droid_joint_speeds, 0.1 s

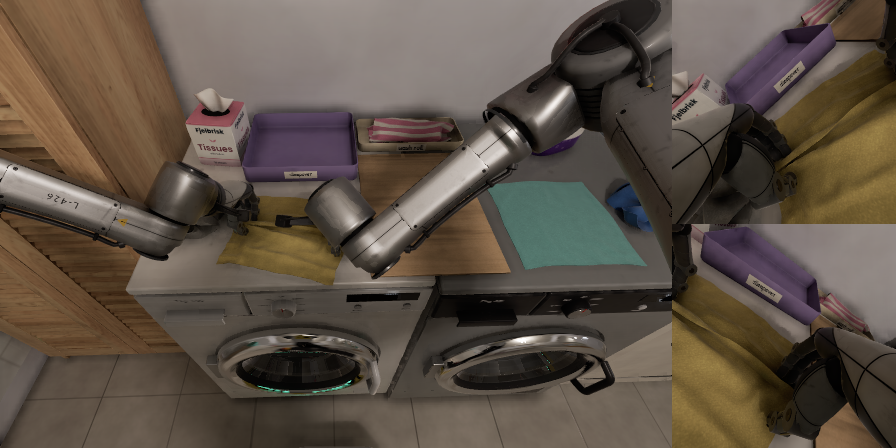R joints 95 32 -115 123 42 -76 137, 556 -3 16, 1 0 -100, 99 -15 1, 46, tips 14 20 134, 25 81 135, 7 82 135, -11 82 132. L joints 88 63 -122 124 18 -48 109, 595 195 14, 2 0 -100, -98 17 -2, 25, tips 17 -36 131, 24 -75 134, 6 -80 134, -11 -80 131. Torso joints 703. Base. Head 0 49. Camera 133 1 549, 66 0 -75, 0 -100 0

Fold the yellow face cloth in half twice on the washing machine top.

[0.00, 0.00, 0.00, -0.01, 0.00, 0.01, -0.01, 0.59, 0.000, 0.020, 0.000, 0.000, 0.000, 0.000, 0.000, 0.000, 0.000, 0.000, -0.020, 0.000, 0.00, 0.00, 0.00, -0.01, 0.00, 0.01, 0.00, 0.61, 0.013, -0.045, -0.001, -0.001, 0.016, -0.006, 0.000, 0.013, -0.002, 0.000, 0.010, 0.000, 0.000, 0.000, 0.000, 0.00, 0.00, 0.00]
